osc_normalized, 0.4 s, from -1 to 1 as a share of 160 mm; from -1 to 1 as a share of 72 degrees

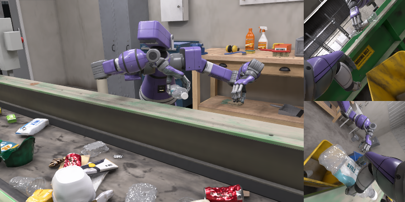R 479 26 265, 36 4 -93, -11 99 0, 69, tips 16 5 125, 21 88 126, 4 89 125, -12 88 122. L 488 345 194, 32 -18 -93, -47 83 -32, 44, tips 15 -17 124, 21 -76 125, 4 -76 125, -12 -77 122. Camera 1839 -234 644, -95 9 -29, 11 99 -6

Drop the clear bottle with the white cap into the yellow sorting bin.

[-0.089, 0.590, -0.242, 0.005, -0.031, 0.082, -0.13, 0.000, 0.000, 0.000, 0.000, 0.000, 0.000, 0.000, 0.000, 0.000, 0.000, 0.000, 0.000, 0.000, 0.000, 0.000, 0.000, 0.000, 0.000, 0.09, 0.000, 0.000, 0.000, 0.000, 0.000, 0.000, 0.000, 0.000, 0.000, 0.000, 0.000, 0.000]
